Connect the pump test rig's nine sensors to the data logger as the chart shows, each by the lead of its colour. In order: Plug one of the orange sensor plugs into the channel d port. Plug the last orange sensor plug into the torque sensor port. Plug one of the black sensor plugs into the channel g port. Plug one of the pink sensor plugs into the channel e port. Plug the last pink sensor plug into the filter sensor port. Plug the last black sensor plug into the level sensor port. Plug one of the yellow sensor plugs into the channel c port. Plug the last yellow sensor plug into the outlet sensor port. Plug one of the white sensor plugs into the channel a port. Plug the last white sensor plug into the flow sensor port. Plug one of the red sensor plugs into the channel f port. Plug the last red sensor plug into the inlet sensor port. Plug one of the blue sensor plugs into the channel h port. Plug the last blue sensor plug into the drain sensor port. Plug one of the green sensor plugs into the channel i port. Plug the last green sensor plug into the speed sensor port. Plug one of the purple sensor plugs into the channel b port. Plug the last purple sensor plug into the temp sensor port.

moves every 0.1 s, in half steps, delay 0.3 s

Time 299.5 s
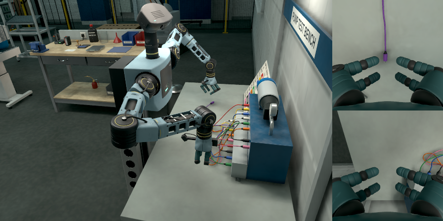C530 R527683455500600501527500596030t519477609i519523609m481523609r481477609e456620426 L564708661499600499430500571029t519523609i519477609m481477609r481523609e512599673

hold
hold
hold
L499526495500502500500t500498500i500501500m500501500r500498500
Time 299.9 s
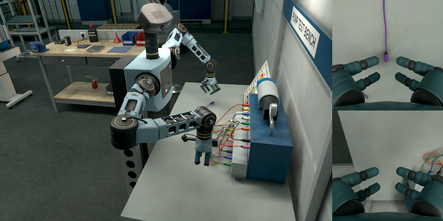C530 R527683456500600500527500596030t519477609i519523609m481523609r481477609e456620426 L564708661499600499430500571029t519523609i519477609m481477609r481523609e512599673

L499556495500504500500t500496498i500507497m500506497r500494497
L500586493t500497500i500503500m500503500r500497500
L499598495501504498500t500495497i500508496m500508496r500492496
L499594495t500501501i500500501m500499501r500501501
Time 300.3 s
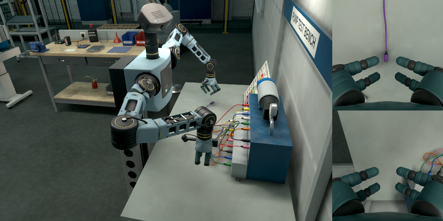C530 R527683455500600501527500596030t519477609i519523609m481523609r481477609e456620426 L564711660499600499430500572026t519521609i519479609m481479608r481521609e513602673

L498582496t500496498i500507497m500506497r500494497
L497558498t500501502i500497502m500498502r500503502
L498538499m500498502r500502502
L497518501
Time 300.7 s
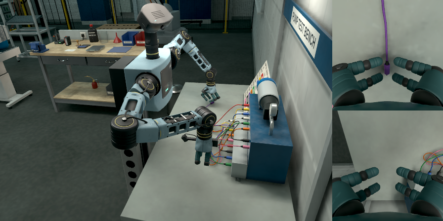C530 R527683456500600500527500596030t519477609i519523609m481523609r481477609e456620426 L565726660499600499432500573019t519518608i519484607m481483607r481517607e517613674

hold
hold
Lm500499501
Lt500501501
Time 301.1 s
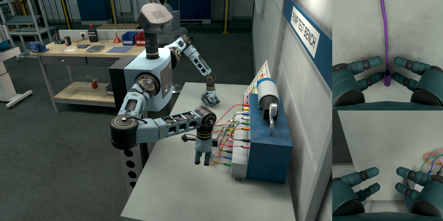C530 R527683455500600501527500596030t519477609i519523609m481523609r481477609e456620426 L565731659499600499432500573021t519518609i519481609m481482608r481518608e518617674

hold
Lt500496501i500504501m500504501r500496501
hold
Lt500495500i500505500m500504500r500496500
Lt500495500i500505500m500505500r500495500
Lt500495500i500505500m500505500r500495500
Lt500495500i500505500m500499500r500501500
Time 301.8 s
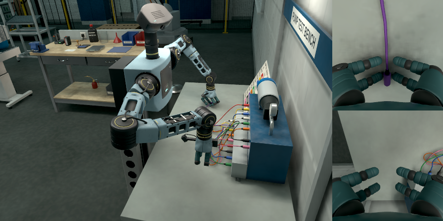C530 R527683455500600501527500596030t519477609i519523609m481523609r481477609e456620426 L565731659499600500432500573015t519515609i519484609m481485609r481515609e518617674

Lt500495500i500505500m500499500r500501500
Lt500495500i500505500
Lt500495500i500505500
Lt500495500i500505500
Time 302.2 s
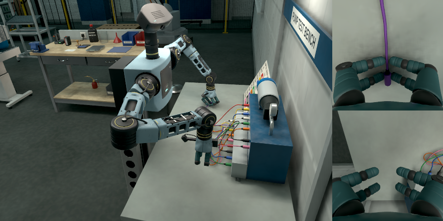C530 R527683455500600501527500596030t519477609i519523609m481523609r481477609e456620426 L565731659500600500432500573003t519509609i519490609m481486609r481514609e518617674

Lt500497498i500504497m500504498r500496498
Lt500492492i500513489m500514491r500487491
Lt500487487i500520481m500520483r500480483
Lt500486486i500521479m500520481r500480481
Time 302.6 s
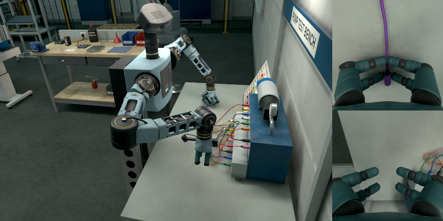C530 R527683455500600501527500596030t519477609i519523609m481523609r481477609e456620426 L565731660499600500432500573000t519506610i519492610m481485609r481515609e518617674

L498488499t500487488i500519482m500519483r500481483
L498466499
L495430490
L489390475
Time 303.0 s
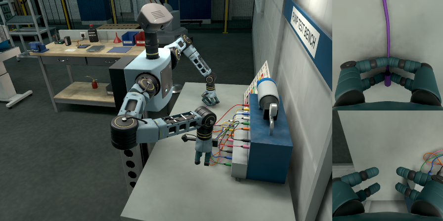C530 R527683455500600501527500596030t519477609i519523609m481523609r481477609e456620426 L565731659499600500432500573000t519505608i519494608m481488607r481512607e518617674

L484370460
L481372454
L483400459
L488442474
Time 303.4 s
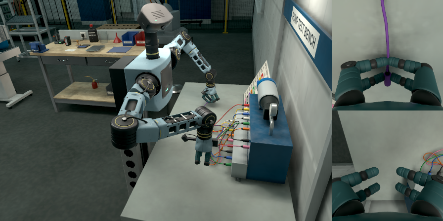C530 R527683456500600500527500596030t519477609i519523609m481523609r481477609e456620426 L564719658500600500432500573000t519505608i519494608m481488607r481512607e515605674

L493474489
hold
hold
hold
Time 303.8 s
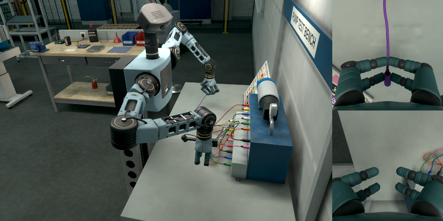C530 R526683455500600501527500596030t519477609i519523609m481523609r481477609e456620426 L562704651500600500432500573000t519505608i519494608m481488607r481512607e511596672

hold
L494492471500504500500
L489484440500510500500
L483472396500518500500
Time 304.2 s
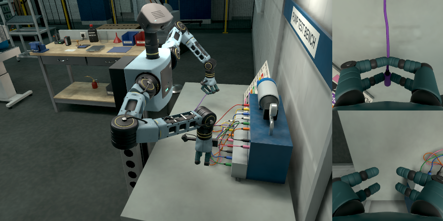C530 R527683455500600500527500596030t519477609i519523609m481523609r481477609e456620426 L562704651499600500432500573000t519505608i519494608m481488607r481512607e511596672

L477464367498524499500
L475460347498530499500
L476458338498536499500
L483458338499538502500
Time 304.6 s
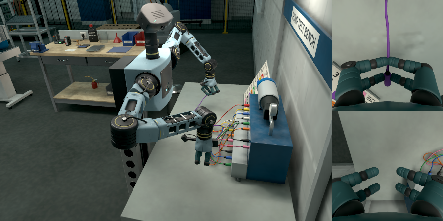C530 R527683456500600500527500596030t519477609i519523609m481523609r481477609e456620426 L560700638499600500438500578000t519505608i519494608m481488607r481512607e512597672

L490458338499540502500
L490460338497542501500e581706455
L486462337498542499500e592704417
L472466336498544499500
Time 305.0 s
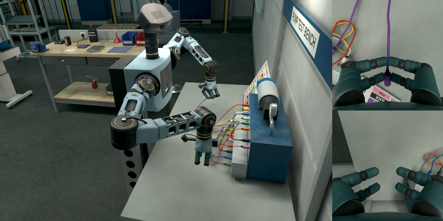C530 R527683455500600500527500596030t519477609i519523609m481523609r481477609e456620426 L557694611499600500455499589000t519505608i519494608m481488607r481512607e520615673

L463470336499544497500e606630363
L460476334500546500500e614576349
L466484335501546498500e617522344
L475492336500544500500e612484341
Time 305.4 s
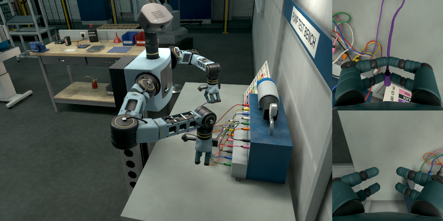C530 R527683456500600500527500596030t519477609i519523609m481523609r481477609e456620426 L555688585499600499478501597000t519505608i519494608m481488607r481512607e535645658

L482500335498542499500e592470339
L489504335498540499500e572464338
L494506335497538501500e547470337
L510510336497534501500
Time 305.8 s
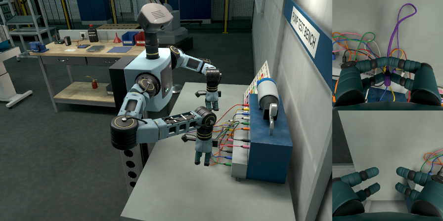C530 R527683455500600500527500596030t519477609i519523609m481523609r481477609e456620426 L551686557499600501503499600000t519505608i519494608m481488607r481512607e554647632

L530514341497530501500
L564520359496520500500
L589524383
L597524421
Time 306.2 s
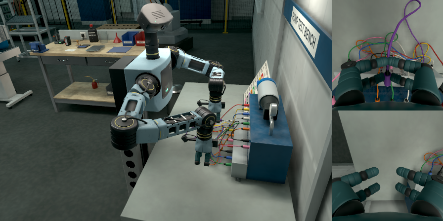C530 R527683455500600500527500596030t519477609i519523609m481523609r481477609e456620426 L552688530499600502523499597000t519505608i519494608m481488607r481512607e560643605

L587518452
L557512478
hold
hold
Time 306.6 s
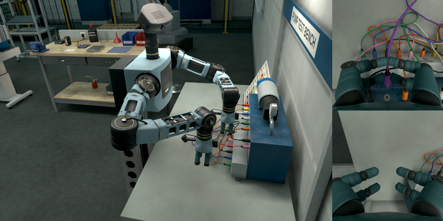C530 R527683455500600501527500596030t519477609i519523609m481523609r481477609e456620426 L567692514498600502528499596000t519505608i519494608m481488607r481512607e559640589

hold
L501500503498500499500
L501500503
hold
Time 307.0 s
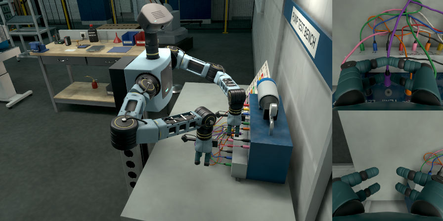C530 R527683455500600501527499596030t519477609i519523609m481523609r481477609e456620426 L570692512499600500527500596000t519505608i519494608m481488607r481512607e558640588

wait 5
L500498504
hold
hold
hold
L514502499
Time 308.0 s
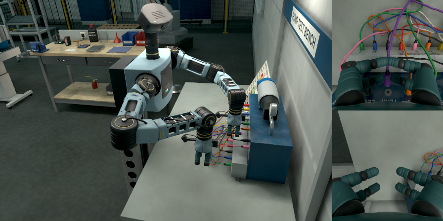C530 R527683455500600501527499596030t519477609i519523609m481523609r481477609e456620426 L571693513499600500527500596000t519505608i519494608m481488607r481512607e559640589

L528504496
L534504495
L528502496501498498500
L523500497
L518498497
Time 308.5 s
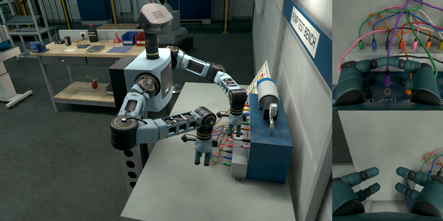C530 R527683455500600501527499596030t519477609i519523609m481523609r481477609e456620426 L573693512499600500528500596000t519505608i519494608m481488607r481512607e558639587

L521498496
L521498496m500519483
L525500497
L528500496
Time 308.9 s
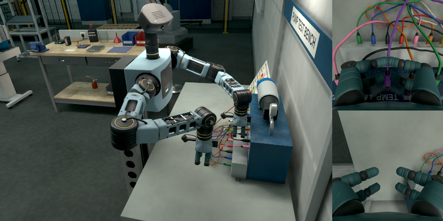C530 R527683455500600501527499596030t519477609i519523609m481523609r481477609e456620426 L577693511500600500527500596000t519505608i519495608m481488607r481512607e558638585

hold
hold
L506500501
L498500503
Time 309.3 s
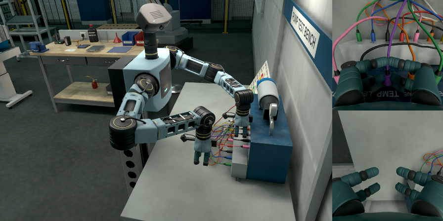C530 R526683455500600501527499596030t519477609i519523609m481523609r481477609e456620426 L579693511500600500527500596000t519505608i519495608m481488607r481512607e557638583

L497500505
hold
hold
L498498503
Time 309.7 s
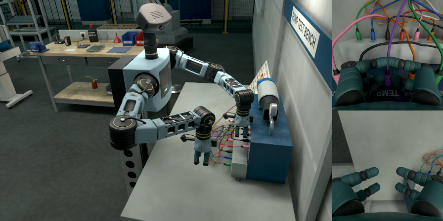C530 R526683455500600501527499596030t519477609i519523609m481523609r481477609e456620426 L579693510501600500527500596000t519505608i519495608m481488607r481512607e557638584

hold
hold
Lt500489490i500515485m500517485r500483486
Lt500500496i500504494m500507494r500493494
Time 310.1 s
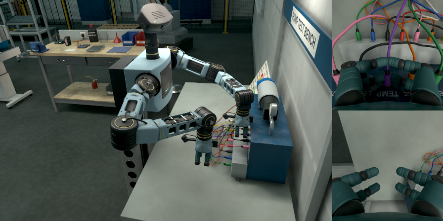C530 R527683455500600501527499596030t519477609i519523609m481523609r481477609e456620426 L579693511500600500527500596000t519505608i519495608m481488608r481512607e558638584

Lt500512500i500489500m500495500r500506500
Lt500514501i500483502m500490502r500511502
Lt500517502i500481503m500489502r500512502
Lt500510501i500489502
Lt500504500m500496500r500503500
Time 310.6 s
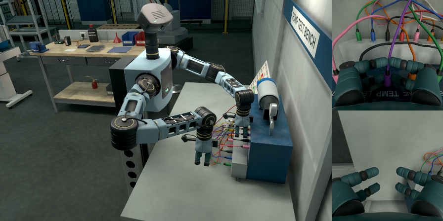C530 R527683455500600501527499596030t519477609i519523609m481523609r481477609e456620426 L579693511500600500527500596010t519514608i519488607m481484608r481516607e558638584

Lm500499500
L492486505t500499500i500501500r500499500
L483464509m500501500
L456448515
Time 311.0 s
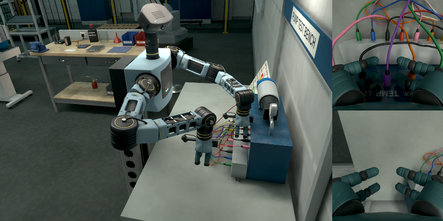C530 R527683455500600501527499596030t519477609i519523609m481523609r481477609e456620426 L579693511500600500527500596030t519523609i519477609m481477609r481523609e558638584

L419446526e514492534
L387458537
L364470547
L357478556
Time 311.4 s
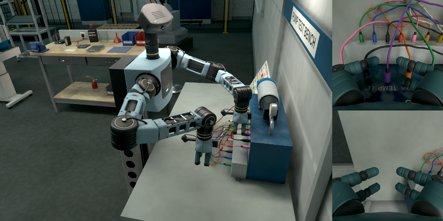C530 R527683455500600501527499596030t519477609i519523609m481523609r481477609e456620426 L574687512500600500527500596028t519523609i519478609m481477609r481523609e559637588

L356478565e509504540
L361474573e517476538
L364468582e519462535
L370464588501500505500e516458528
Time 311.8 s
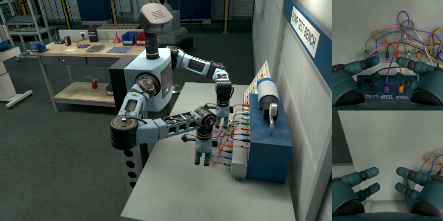C530 R527683455500600501527499596030t519477609i519523609m481523609r481477609e456619426 L552682519501600499527500596028t519523609i519478609m481478609r481523609e560639595

L376462589e513458522
L391466581e509468512
L411472566
L440482546
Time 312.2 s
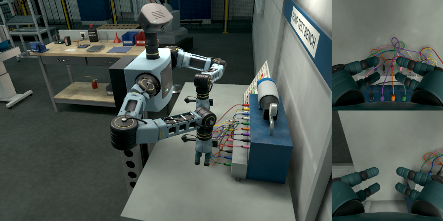C530 R527683455500600501527499596030t519477609i519523609m481523609r481477609e456620426 L530677532501600499527501596028t519523609i519478609m481478609r481523609e563633600

L466490526
L486496512
hold
hold
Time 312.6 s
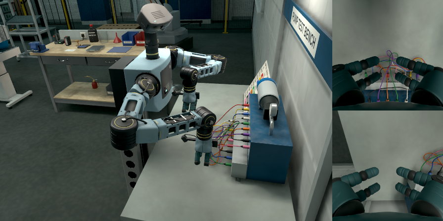C530 R527683455500600501527499596030t519477609i519523609m481523609r481477609e456620426 L519673540500600499527501596028t519523609i519478609m481478609r481523609e564630601

hold
hold
hold
hold
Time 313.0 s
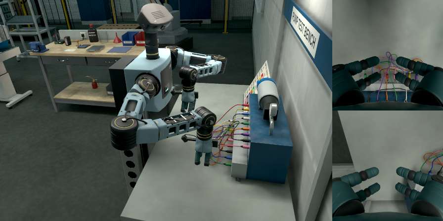C530 R527683455500600501527499596030t519477609i519523609m481523609r481477609e456620426 L518673541499600500527501596028t519523609i519478609m481478609r481523609e564631601

hold
hold
hold
hold
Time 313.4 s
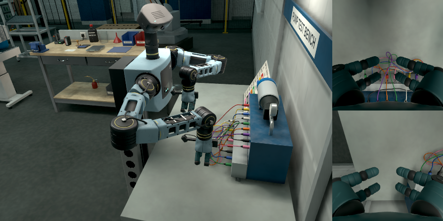C530 R527683455500600501527499596030t519477609i519523609m481523609r481477609e456620426 L518673541499600500527501596028t519523609i519478609m481478609r481523609e564631601

hold
hold
hold
hold
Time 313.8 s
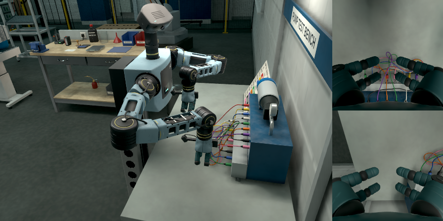C530 R527683455500600501527499596030t519477609i519523609m481523609r481477609e456620426 L518673541499600500527501596028t519523609i519478609m481478609r481523609e564631601

done
